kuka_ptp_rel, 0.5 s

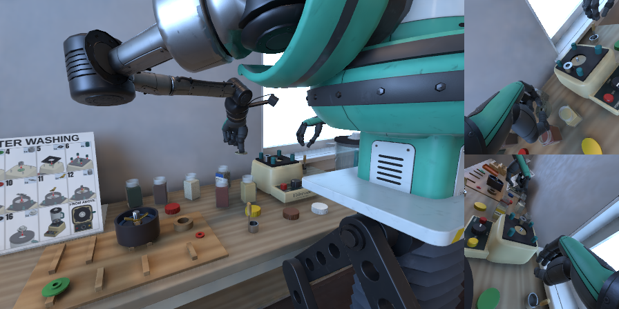R joints -61 139 14 77 -148 -45 -119, 539 -271 150, 12 24 -96, 42 87 26, 10, tips 15 35 124, 21 59 125, 4 60 125, -12 60 122, -27 62 109. L joints 76 48 -89 120 43 -67 63, 456 71 167, 0 0 -100, -96 29 0, 4, tips 18 -33 106, 19 -61 107, 6 -44 64, -10 -42 57, -21 -42 52. Torso joints 336. Base. Camera -214 372 343, 90 -36 -24, -38 -92 -3

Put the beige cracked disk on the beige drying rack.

R: PTP_REL {A1 -0.07, A2 -0.01, A3 0.02, A4 -0.04, A5 0.01, A6 -0.01, A7 -0.03}
R: GRIP(9.8)
L: PTP_REL {A1 -3.24, A2 21.42, A3 1.03, A4 10.84, A5 -0.01, A6 5.96, A7 -2.77}
L: GRIP(0.0)
